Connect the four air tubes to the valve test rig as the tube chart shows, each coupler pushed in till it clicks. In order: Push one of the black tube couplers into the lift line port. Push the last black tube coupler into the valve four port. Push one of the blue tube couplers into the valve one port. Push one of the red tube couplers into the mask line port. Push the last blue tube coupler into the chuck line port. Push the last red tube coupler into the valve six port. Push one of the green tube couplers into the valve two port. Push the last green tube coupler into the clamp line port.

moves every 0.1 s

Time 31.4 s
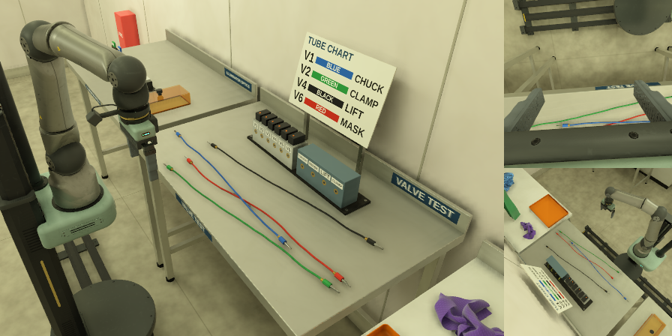C535 R432645458498600498444501583110e363589516

hold
B500497500
B500490500
B500479500
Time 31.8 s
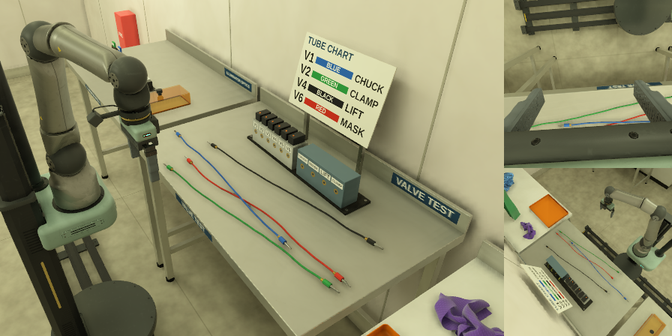C535 R434645456499600498444501583110e364589515

B500469500
B500460500
B500452500
B500446500
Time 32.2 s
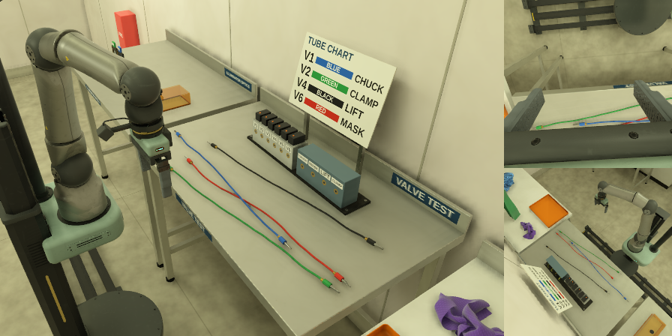C535 R444645440499600498444501583110e373589501

B500441500
B500437500
B499434500
B499434501
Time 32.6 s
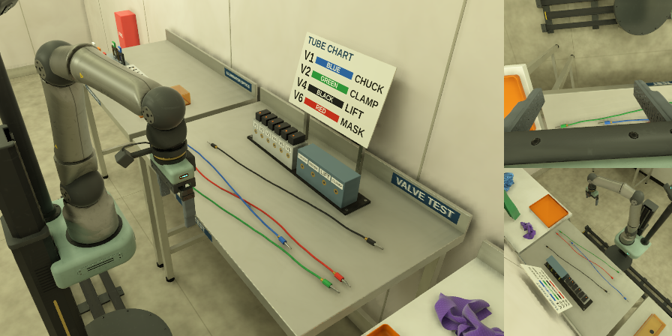C535 R460645416499600498444501583110e389589477

B500436501
B500438500
B500442500
B500447500
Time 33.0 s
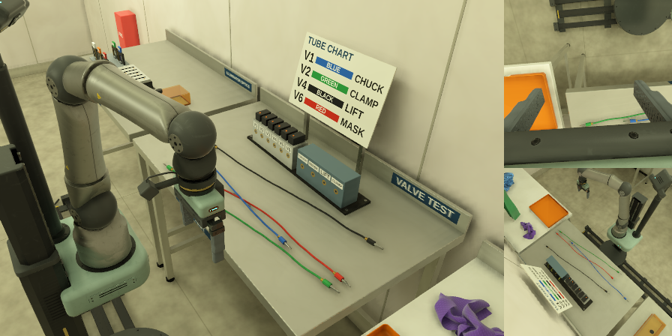C535 R475645394498600498444501583110e404589454

B500455500
B500463500
B500472500
B500482500
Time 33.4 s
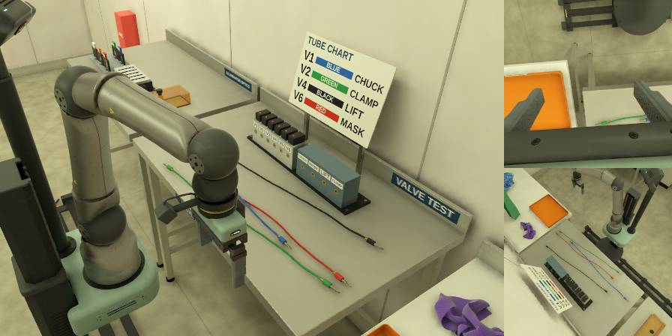C535 R484645381498600498444501583110e414589440

B500492500
hold
hold
hold
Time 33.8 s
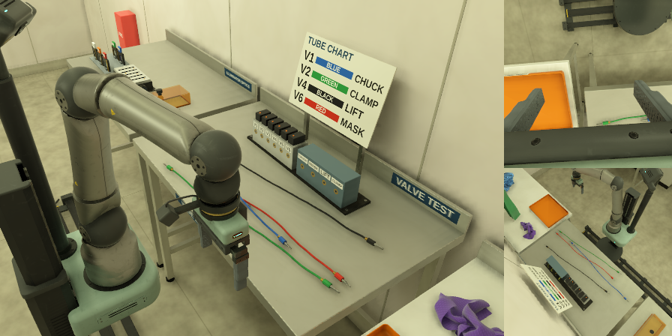C535 R484645380498600498444501583110e415589438

hold
R507503517501502499500
R514505534501505498500
R518506544501506498500
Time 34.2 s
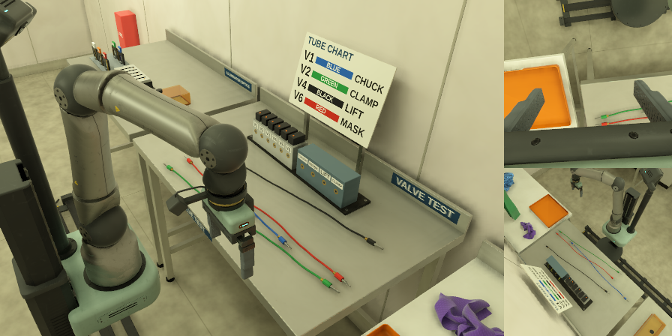C535 R489646390500600499448501585110e414588441

R520507547502506498500
R521507549502506497500
R521506549502506497500
R520506549502507497500
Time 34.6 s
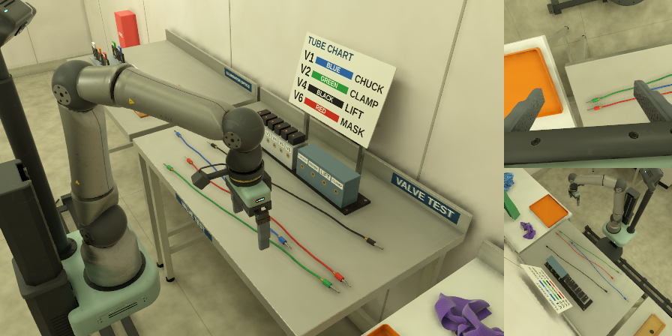C535 R498650412504600501456501590110e411588445

R520507549502507497500
R520507549502506497500
R521507549501506497500
R521508549501507497500
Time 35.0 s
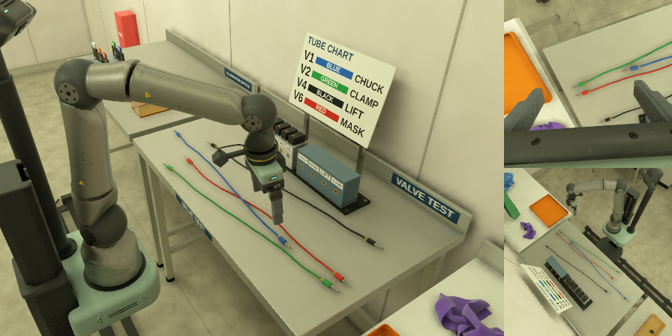C535 R507653434509600502466501594110e411588447

R521507549501506496500
R520506548501506496500
R520507548502507497500
R521508548502507497500
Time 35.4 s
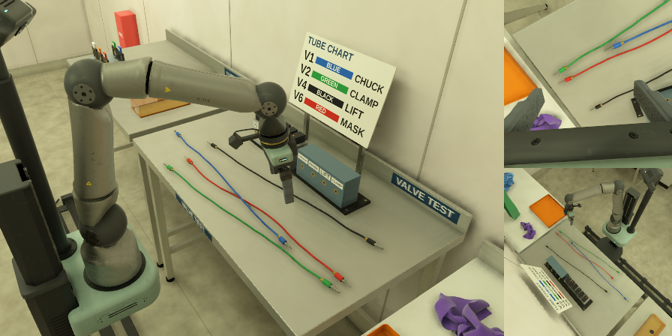C535 R516656455514599503476501597110e416588448

R522507548501506496500
R521507549501506496500
R520508548501506497500
R520507547500506497500
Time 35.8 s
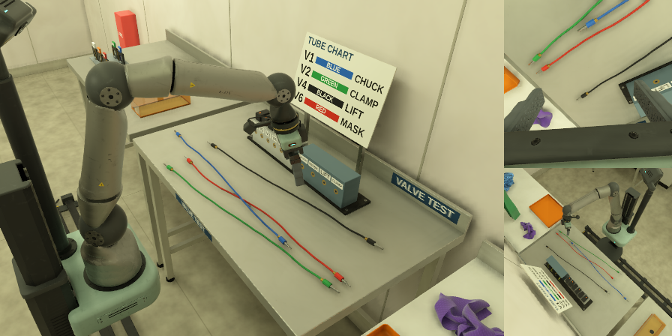C535 R525659477519598502486501599110e425590449

R520507546500506496500e526508505
R518506541501506496500
R515505533501505497500
R508503520
